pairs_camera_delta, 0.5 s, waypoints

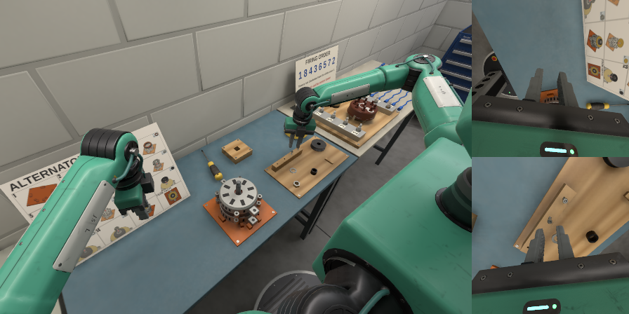R 243 -52 911, -2 71 71, 100 7 -5, 20. L -231 132 549, -1 71 71, -28 -68 67, 24. Base. Camera 700, 1 -70 -71

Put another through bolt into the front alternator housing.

R: position x=-1 y=+26 z=+25 rotation rx=+0.1 ry=+0.1 rz=+0.0 | L: position x=+0 y=+0 z=+0 | base forward=+0 left=+0 turn_left=+0.0
